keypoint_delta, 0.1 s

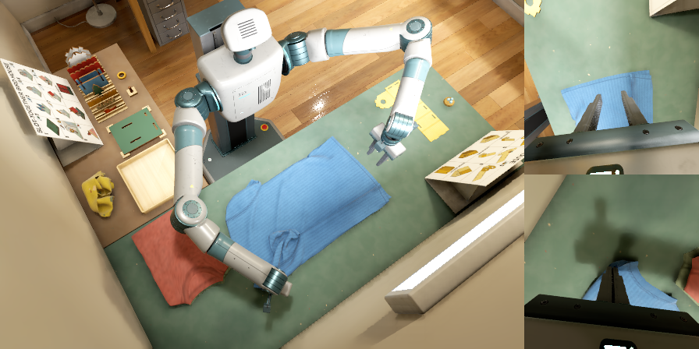R 46 1417 82, 0 100 1, -92 0 39, 2. L 454 1271 555, 0 100 0, 55 0 -83, 46. Base. Camera 1452, 1 94 35, 100 -1 0

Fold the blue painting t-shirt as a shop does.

R502508492501500500501500500 L500500500 B500500500
